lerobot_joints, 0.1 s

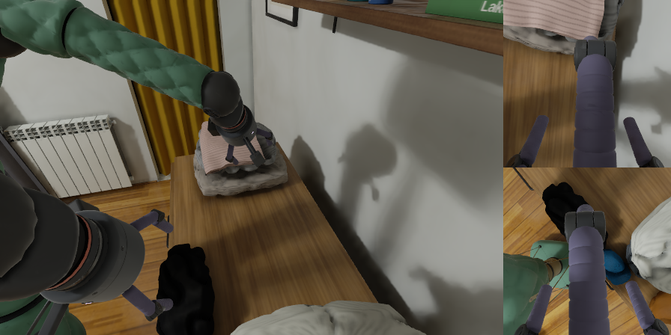R joints -45 30 13 80 13 59 -87, 387 264 317, -16 44 -88, 81 57 14, 102. L joints 38 -15 34 86 -61 59 165, 302 657 285, -16 59 -79, 14 80 58, 102. Torso joints 201. Camera 632 164 645, -44 67 -59, 85 53 -3
{"right_j1.pos": -45.3, "right_j2.pos": 30.1, "right_j3.pos": 13.4, "right_j4.pos": 79.8, "right_j5.pos": 13.2, "right_j6.pos": 59.2, "right_j7.pos": -87.1, "right_grip.pos": 100, "left_j1.pos": 38.4, "left_j2.pos": -14.8, "left_j3.pos": 34.0, "left_j4.pos": 86.2, "left_j5.pos": -61.2, "left_j6.pos": 58.8, "left_j7.pos": 165.0, "left_grip.pos": 100, "t1.pos": 200.6}

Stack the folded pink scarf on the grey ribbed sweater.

{"done": true}
